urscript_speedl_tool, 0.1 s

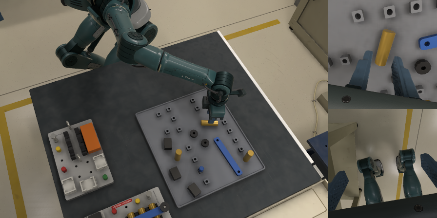R -601 806 889, 0 100 0, -63 0 77, 110. L 214 969 541, 0 100 0, 1 0 -100, 30. Base. Camera 1034, 4 86 51, 100 -4 0

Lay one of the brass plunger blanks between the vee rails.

speedl(in_tool([0.000, 0.000, 0.000, 0.00, 0.00, 0.00]), a=5) # right
rq_move(0) # right
speedl(in_tool([-0.003, 0.005, 0.016, 0.00, 0.00, 0.04]), a=5) # left
rq_move(173) # left
set_base([0.000, 0.000, 0.00])
